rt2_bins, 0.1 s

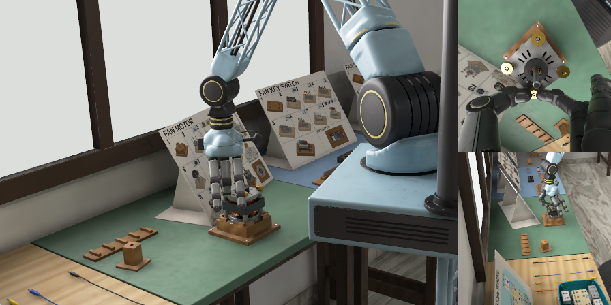R 566 -245 919, 0 0 -100, -50 86 0, 7, tips 0 -17 155, 30 111 168, 0 13 158, -30 111 168. Base. Camera -184 1257 1524, 42 -86 -29, -90 -42 -6

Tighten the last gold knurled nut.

0 128 128 128 128 128 128 255 128 125 130 128 135 123 128 133 130 128 135 123 128 128 128
